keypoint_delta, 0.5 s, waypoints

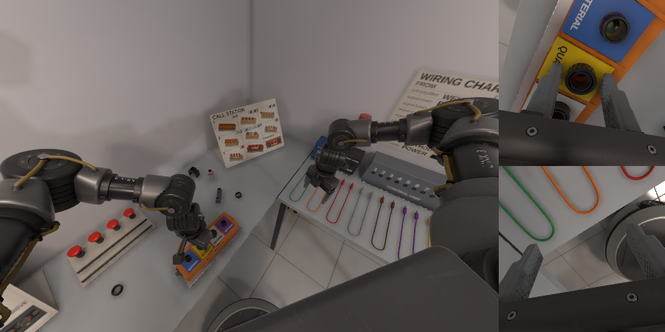R 275 584 422, 0 100 0, 53 -1 -85, 89. L -176 630 228, 0 100 1, -92 -1 39, 40. Base. Camera 1455, 0 71 70, 100 0 0

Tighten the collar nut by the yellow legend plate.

R500500500 L500500500536500485464499516 B500500500
